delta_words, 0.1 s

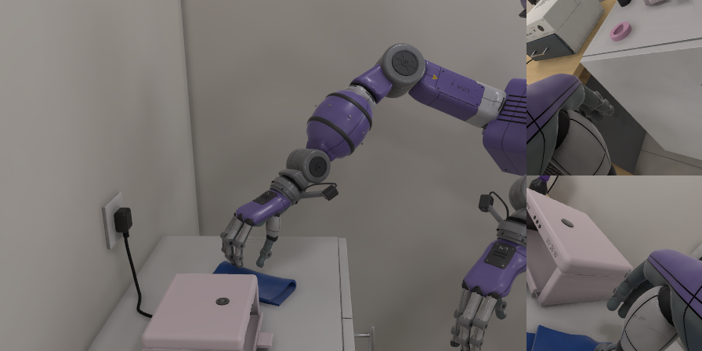R -45 484 991, -26 95 -19, -76 -32 -56, 38, tips 15 20 124, 21 73 125, 4 74 125, -12 74 122. L 316 505 776, 0 100 0, 78 0 63, 96, tips 15 12 123, 21 -106 124, 4 -106 125, -13 -107 122. Camera 1354, -1 30 95, 100 4 0

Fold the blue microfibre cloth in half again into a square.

R right 6 up 4 near 3 tipnear 1 cw 8 tipleft 2 open 1t500500500i500500500r500500500 L right 0
